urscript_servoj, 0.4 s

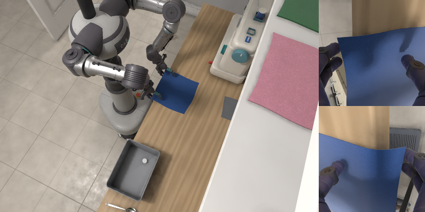R joints 101 -3 29 119 -146 -57 -28, 295 -66 781, 52 0 -86, -86 0 -52, 54, tips 0 -32 96, 8 33 97, -8 33 97. L joints 98 6 31 120 30 60 145, 297 84 781, 52 0 -86, 86 0 52, 57, tips 0 34 96, 8 -34 97, -8 -34 97. Torso joints 319. Camera 505 -493 1845, -15 34 -93, 91 42 0
servoj([1.7593, -0.0480, 0.4981, 2.0728, -2.5543, -0.9898, -0.4914]) # right
rq_move(88) # right
set_thumb([0.000, -0.032, 0.096]) # right
set_index([0.008, 0.033, 0.097]) # right
set_middle([-0.008, 0.033, 0.097]) # right
servoj([1.7095, 0.1105, 0.5408, 2.1021, 0.5294, 1.0499, 2.5274]) # left
rq_move(81) # left
set_thumb([0.000, 0.034, 0.096]) # left
set_index([0.008, -0.034, 0.097]) # left
set_middle([-0.008, -0.034, 0.097]) # left
set_torso([0.319])

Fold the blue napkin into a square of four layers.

servoj([1.8125, -0.0444, 0.5046, 2.0818, -2.5181, -0.9592, -0.5170]) # right
rq_move(103) # right
set_thumb([0.000, -0.029, 0.096]) # right
set_index([0.008, 0.029, 0.097]) # right
set_middle([-0.008, 0.028, 0.097]) # right
servoj([1.7586, 0.1236, 0.5511, 2.1155, 0.5652, 1.0223, 2.4981]) # left
rq_move(90) # left
set_thumb([0.000, 0.032, 0.096]) # left
set_index([0.008, -0.031, 0.097]) # left
set_middle([-0.008, -0.031, 0.097]) # left
